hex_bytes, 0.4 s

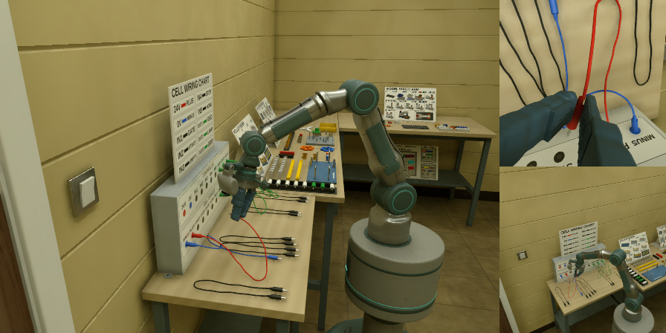R -45 571 1103, -22 97 -14, -63 -25 -74, 9. Base. Camera 716, 0 34 94, 100 0 0

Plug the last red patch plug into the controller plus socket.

7B2C9A73E87B92134DF1C800800800
